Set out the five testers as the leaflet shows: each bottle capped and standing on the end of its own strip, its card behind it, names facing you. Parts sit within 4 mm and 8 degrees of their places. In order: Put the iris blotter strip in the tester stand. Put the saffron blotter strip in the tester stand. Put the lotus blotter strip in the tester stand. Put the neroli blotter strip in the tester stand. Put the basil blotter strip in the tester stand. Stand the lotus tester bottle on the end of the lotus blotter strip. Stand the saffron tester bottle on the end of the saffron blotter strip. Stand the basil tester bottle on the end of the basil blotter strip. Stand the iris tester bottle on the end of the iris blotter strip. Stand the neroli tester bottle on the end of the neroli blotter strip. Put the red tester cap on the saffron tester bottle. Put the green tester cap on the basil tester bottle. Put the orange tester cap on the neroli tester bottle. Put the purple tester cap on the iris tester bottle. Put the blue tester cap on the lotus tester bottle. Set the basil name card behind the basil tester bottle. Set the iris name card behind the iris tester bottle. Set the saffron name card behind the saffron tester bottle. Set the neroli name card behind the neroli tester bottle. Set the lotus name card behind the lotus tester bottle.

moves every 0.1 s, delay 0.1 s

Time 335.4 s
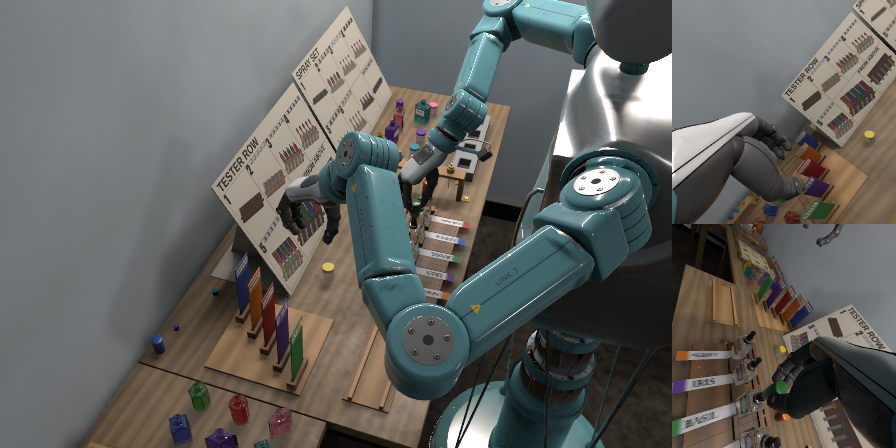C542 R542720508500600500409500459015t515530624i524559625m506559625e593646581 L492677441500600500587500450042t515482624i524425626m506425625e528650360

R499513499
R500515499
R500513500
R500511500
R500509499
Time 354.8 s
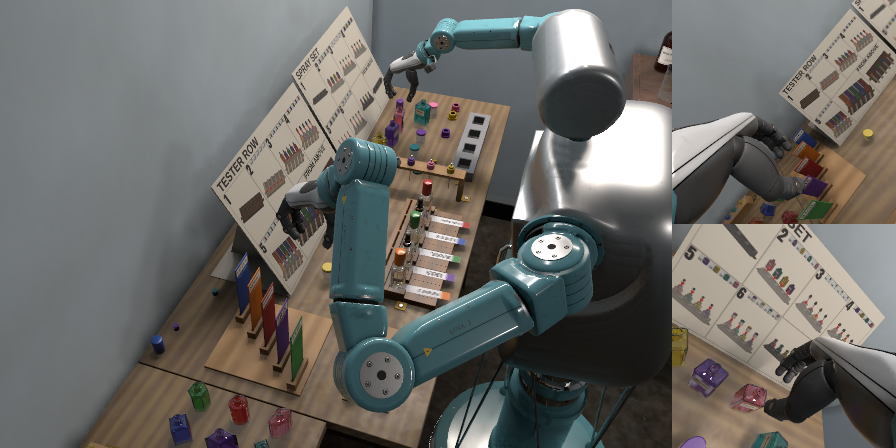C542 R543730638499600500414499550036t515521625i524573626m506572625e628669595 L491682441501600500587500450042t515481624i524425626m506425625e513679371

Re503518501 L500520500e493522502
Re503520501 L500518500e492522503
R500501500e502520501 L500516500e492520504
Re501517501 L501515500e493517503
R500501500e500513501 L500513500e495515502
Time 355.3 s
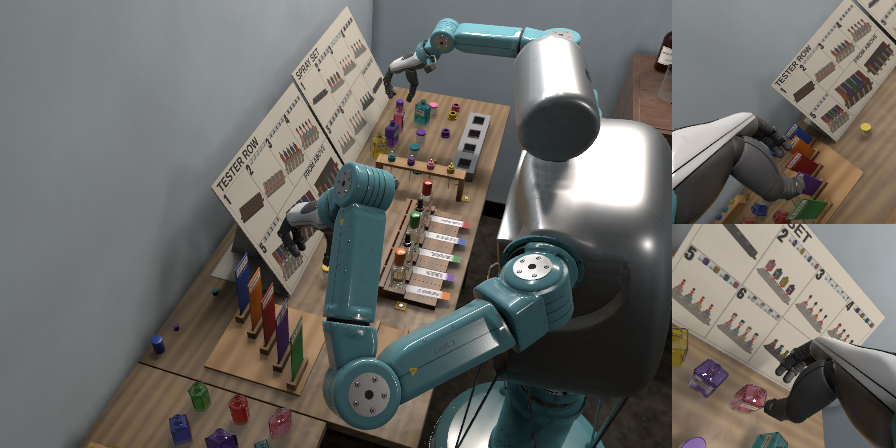C542 R543730638499600500414499550036t515521625i524573626m506572625e630679595 L491692441501600500587500450042t515481624i524425626m506425625e509690372

Re500511501 L500511500e496512502
Re500509501 L501510500e497510501
L501508500e497508501
R499501499 L500505500e498506501
Le499503500
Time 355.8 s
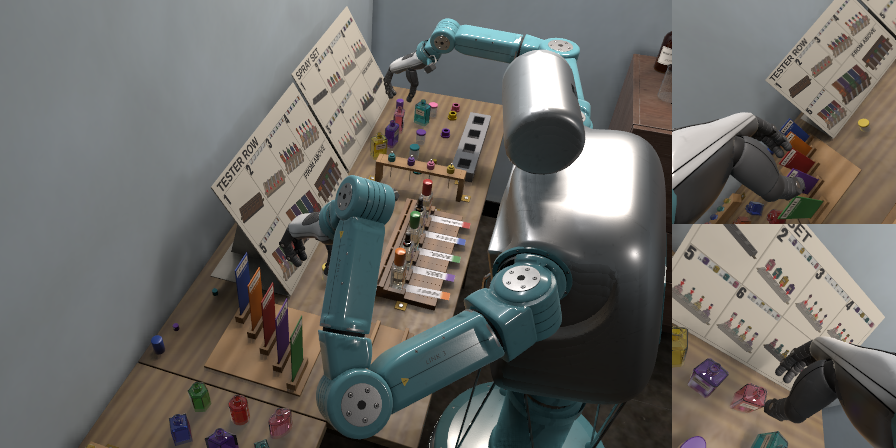C542 R543731638499600500414499550036t515521625i524573626m506572625e630683596 L492697441501600500587500450042t515481624i524425626m506425625e507695373

L500501499500500501500
hold
L500501500500500500500
hold
hold
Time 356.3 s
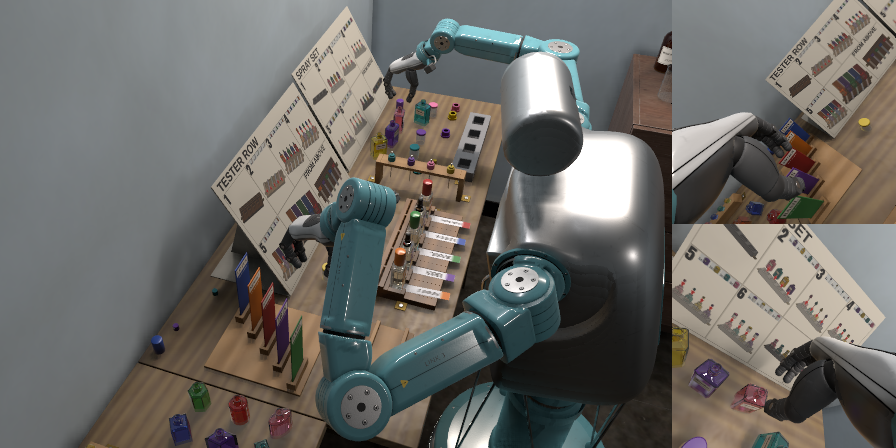C542 R543731638499600500414499550036t515521625i524573626m506572625e630684596 L492697441500600500587500450042t515481624i524425626m506425625e507695372

R502503523500502500500
R504506545500504500500
R505513552500505500500
R505520546500505500500
R504526531501504500500
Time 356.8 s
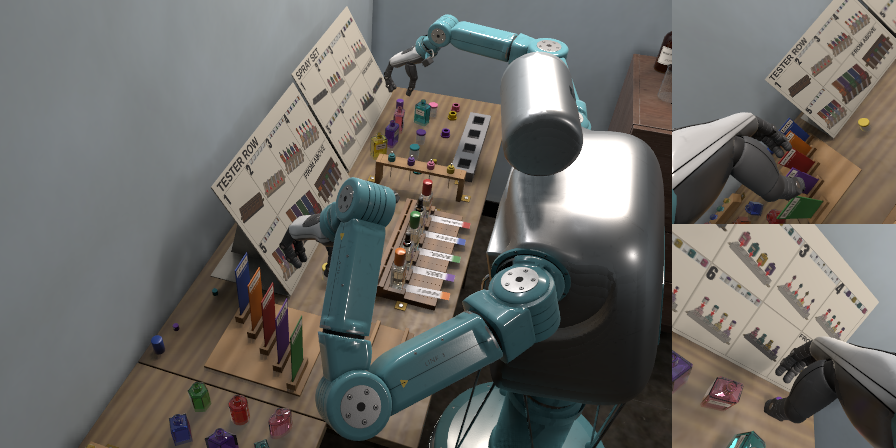C542 R544733652499600499416500554036t515521625i524573626m506572625e622683597 L492698441500600500587500450042t515481624i524425626m506425625e507695372

R502528515
R500519505501501499500
R500508501
hold
hold
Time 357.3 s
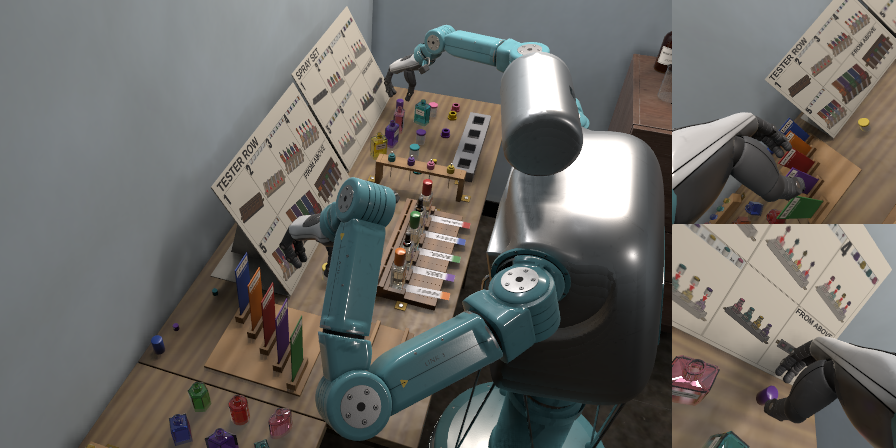C542 R545743661500600500418500557036t515521625i524573626m506572625e615686597 L492698441500600500587500450042t515481624i524425626m506425625e507695372

hold
R499500500
hold
hold
hold
R501509500
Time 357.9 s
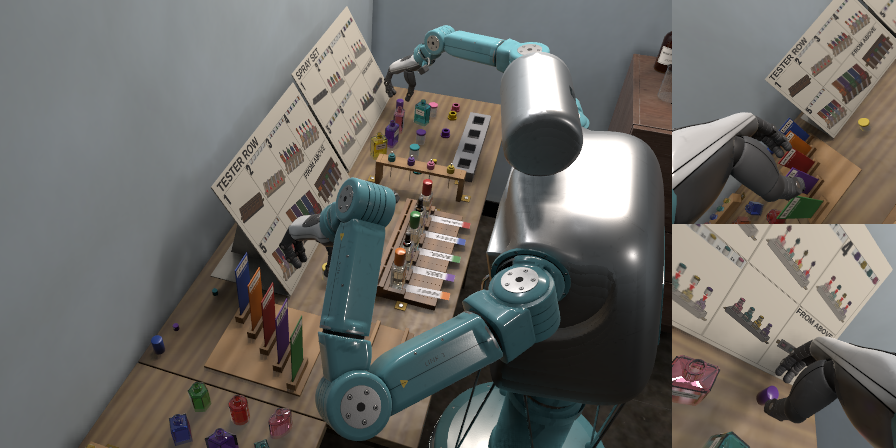C542 R545743661500600500418500557036t515521625i524573626m506572625e615686597 L492698441500600500587500450042t515481624i524425626m506425625e507695372

R502516501
R501517501
R500512500
R500506500500501501500
hold
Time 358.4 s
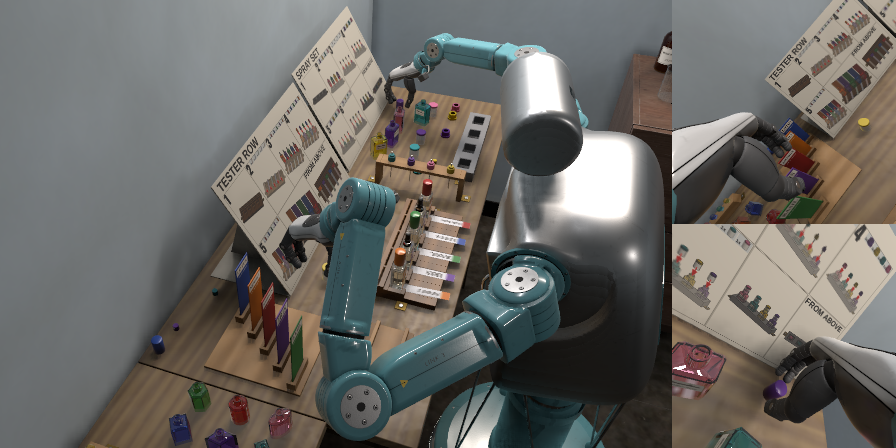C542 R545750661500600500418500558036t515521625i524573626m506572625e614688597 L492698441500600500587500450042t515481624i524425626m506425625e507695372

R500501500500500500500
hold
R500500500t500505499i499496499m500498500
Rt500508499i499494499m500495500
Rt500507500i500494500
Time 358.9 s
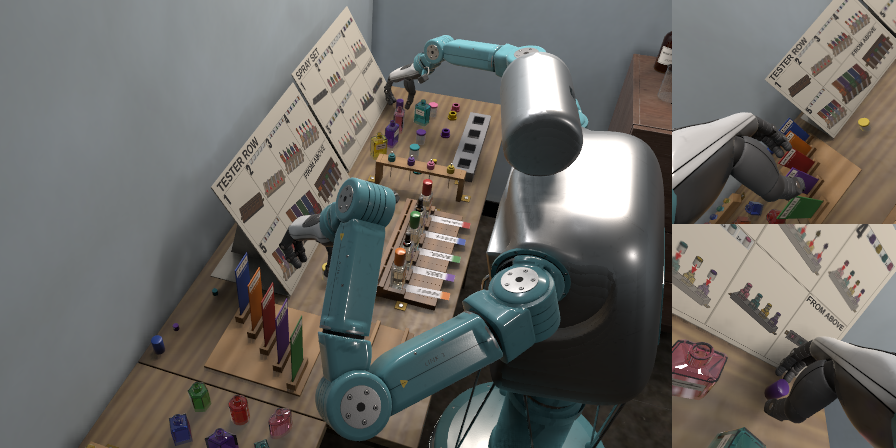C542 R545750661500600500418500558032t515523624i524571625m506571625e614688597 L492698441500600500587500450042t515481624i524425626m506425625e507695372

Rm500495500
Rt500503500i500496500m500495500
Rt500504500i500495500m500495500
Rt500504500i500495500m500495500
Rt500504500i500495500m500495500
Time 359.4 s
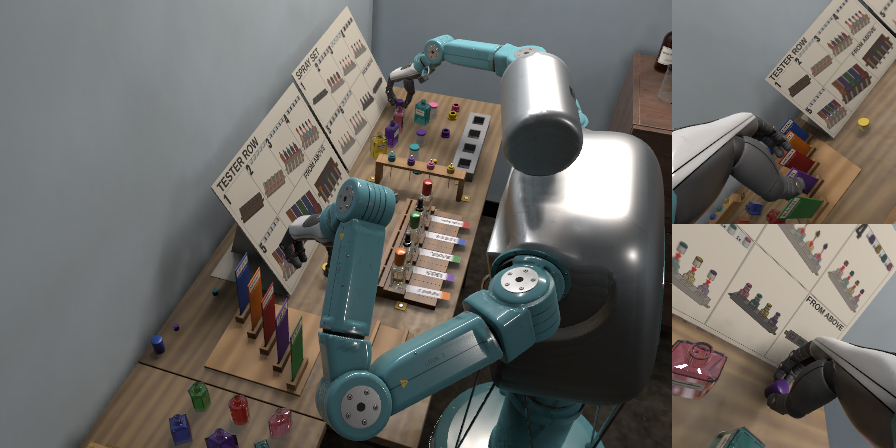C542 R545750661500600500418499558018t515530624i524563625m506564625e614688597 L492698441500600500587500450042t515481624i524425626m506425625e507695372

Rt500499500i500495500m500501500
Rt500504499i499499499m500499499
Rt501509498i499498499m500497499
Rt501510498m500496499
Ri499497499
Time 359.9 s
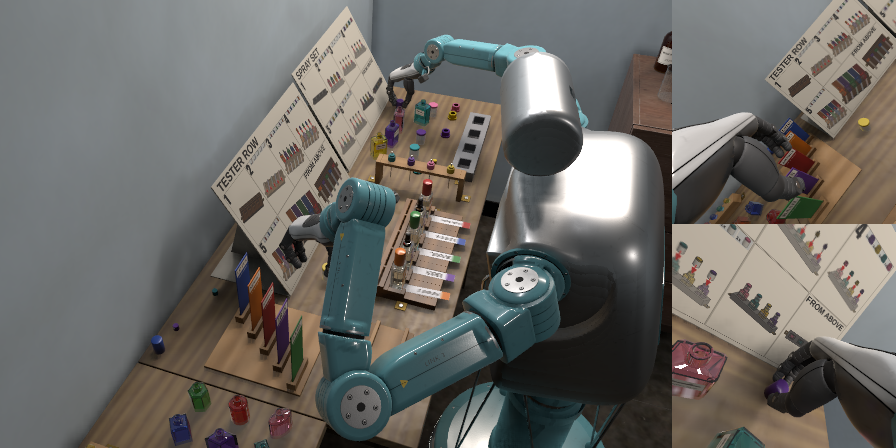C542 R545750661500600500418499558015t515532625i524561625m507563626e614688597 L492698441500600500587500450042t515481624i524425626m506425625e507695372

R500497500500499500500i499496499m500495498
R500482499500496500500
R499465497500492500500
R498456487500487500500
R497456476500484500500
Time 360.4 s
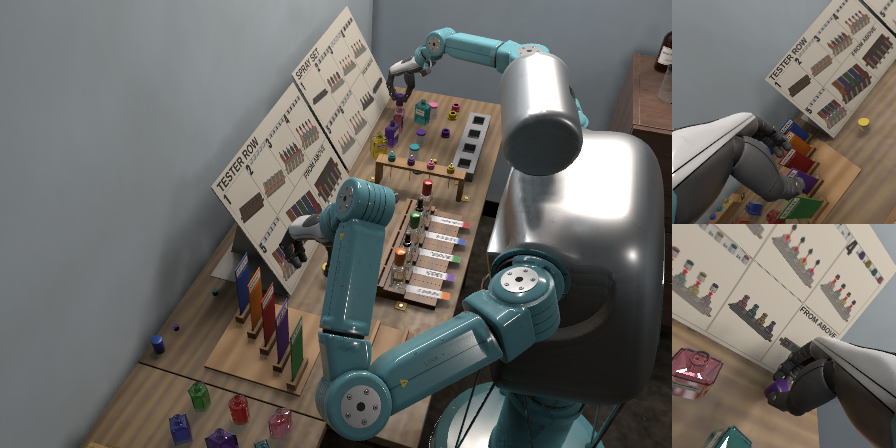C542 R545740660499600500414499551015t515532625i524561626m507562625e616685597 L492698441500600500587500450042t515481624i524425626m506425625e507695372

R497465464500482500500
R498476456499482500500t501509497i500495498
R498485450499483500500t501511497m499495498
R498490447499484500500m499494498
R497493444499485500500i499495499
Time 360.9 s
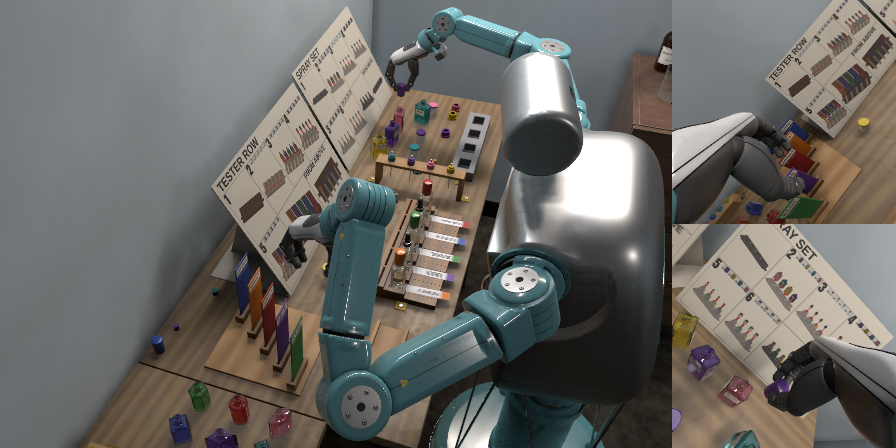C542 R544726638499600501402499522014t515532625i524561625m506562625e629683596 L492698441500600500587500450042t515481624i524425626m506425625e507695372

R496494443499485500500
R495495443499485499500
R495495444499485499500
R496494444499485500500
R497493443498485500500
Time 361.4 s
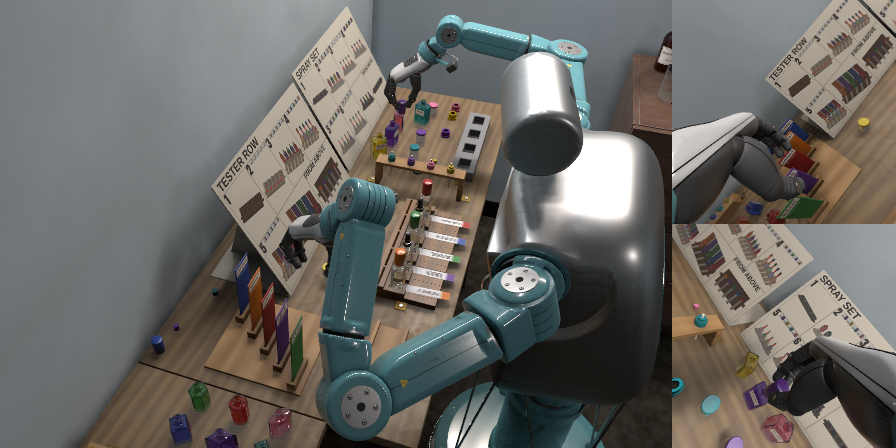C542 R542722612500600501400500497014t515532625i524561626m506562625e634684595 L492698441500600500587500450042t515481624i524425626m506425625e507695372

R497494443498485500500
R497494443499485500500
R497494443499485500500
R497495444499485500500
R497494445499485499500
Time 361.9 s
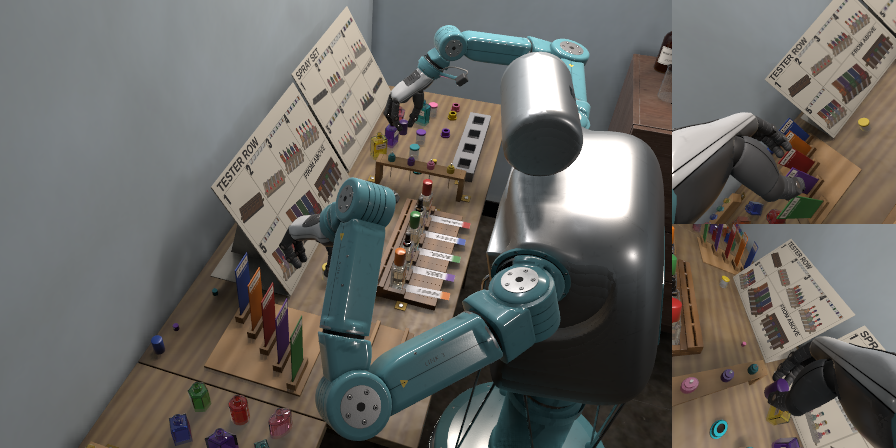C542 R541719582499600500404499470014t515532625i524561626m506562625e634683595 L492698441500600500587500450042t515481624i524425626m506425625e507695372

R497493446499485499500e481493504 Le500499500
R497493445499485500500e478490504
R497493445499485500500
R497495445499484500500
R496494446499485500500
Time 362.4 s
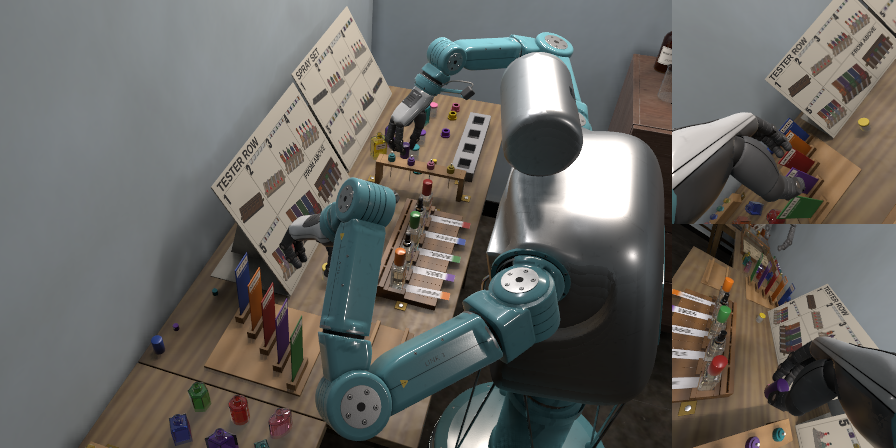C542 R540715553500600500416500446014t515532625i524561626m506562625e623680597 L492698441500600500587500450042t515481624i524425626m506425625e507695372

R497494446500485500500
R497493446500485500500e457486496
R497493446499485500500e455484492
R498493445499485500500e455484490
R499493445499485500500e453486486 L500500500
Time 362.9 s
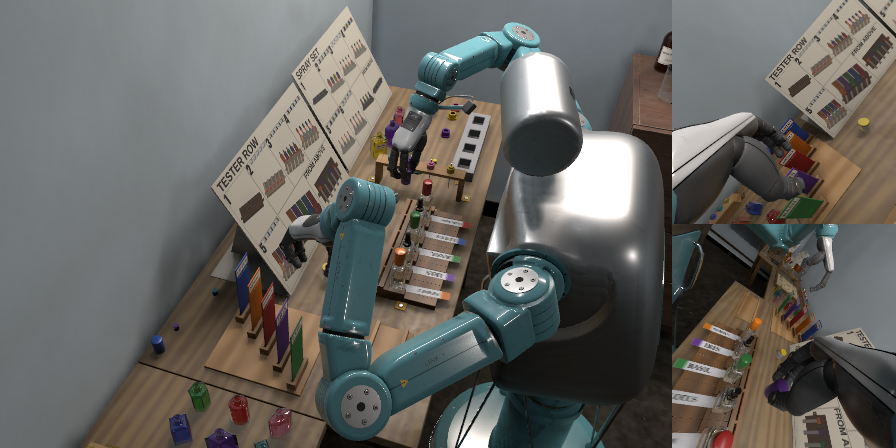C542 R539712521500600500437500423014t515532625i524561626m506562625e596671594 L492698441500600500587500450042t515481624i524425626m506425625e508695372

R499494447499485500500e453486481
R499503451499484500500
R498513457499484501500
R498523473499488501500
R499527489500492500500
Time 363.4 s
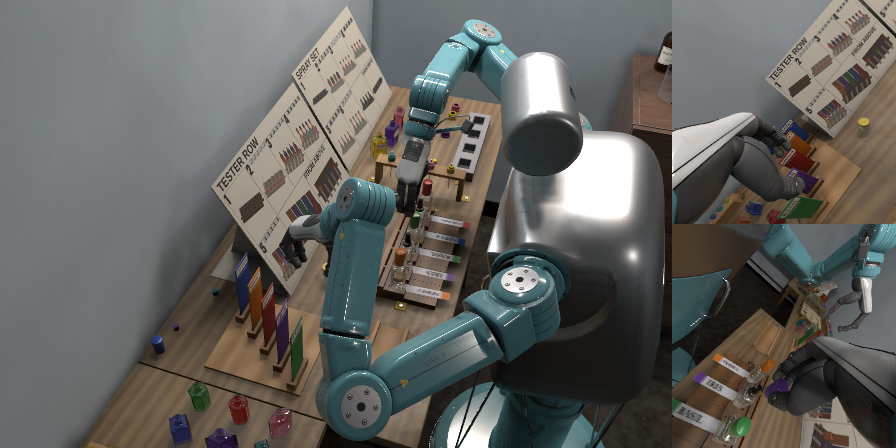C542 R538714495500600500461500408014t515532625i524561626m506562625e574669583 L492698441500600500587500450042t515481624i524425626m506425625e507695372

R500519498
hold
Rt500510497
hold
hold
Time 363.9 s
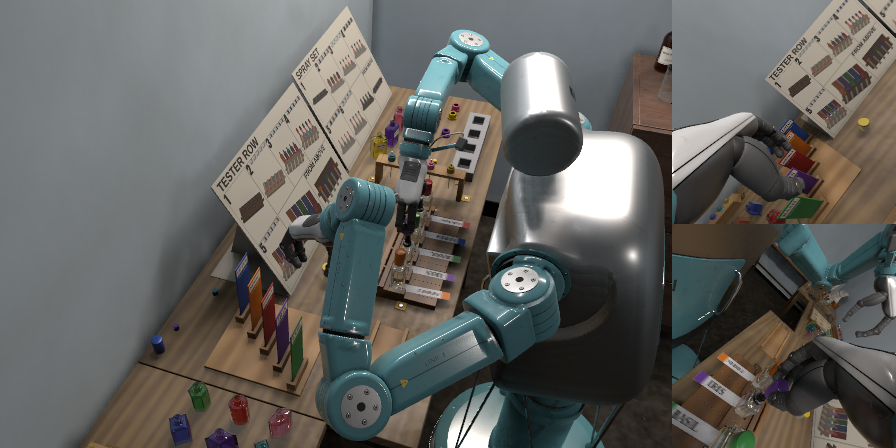C542 R538720494500600500465500406014t515532625i524561626m506562625e572672583 L492697441500600500587500450042t515481624i524425626m506425625e508695372

hold
hold
R501503501
R502507501
R502509501
R501508501
